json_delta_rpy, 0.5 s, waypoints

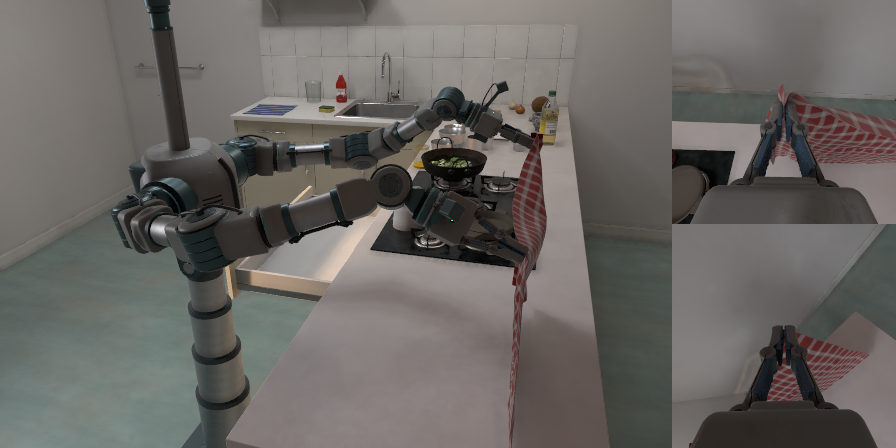R 812 -317 1382, 91 -1 -40, -34 -57 -75, 2. L 808 278 1387, 92 1 -40, 1 -100 0, 3. Base. Camera 823 -1125 1792, -32 85 -42, 94 34 -4

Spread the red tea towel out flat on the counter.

{"right": {"position": {"x": 0.0, "y": -0.2, "z": 0.0}, "rotation": {"roll": -0.1, "pitch": 0.6, "yaw": 0.2}, "grip": 0.05}, "left": {"position": {"x": -0.4, "y": -0.4, "z": 0.0}, "rotation": {"roll": 0.7, "pitch": 0.2, "yaw": -0.5}, "grip": 0.05}, "base": {"forward": 0.9, "left": -0.1, "turn_left": 0.0}}
